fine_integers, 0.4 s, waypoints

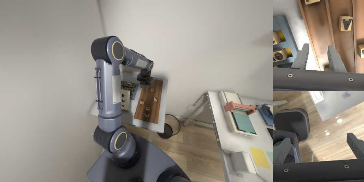R 296 -420 1234, 0 0 -100, 0 -100 0, 110. L 484 297 871, 0 0 -100, 7 -100 0, 36. Base. Head 36 52. Camera 33 44 1483, 50 36 -79, 59 -81 0
29638,-41960,123443,-31405,-4,31,11000,48400,29675,87114,-31379,-1082,26,3607,0,0,0,6295,9066

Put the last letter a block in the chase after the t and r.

29623,-41973,123441,-31406,-5,16,11000,49552,28545,87011,-31173,3702,48,3607,6,0,-1,6275,9067
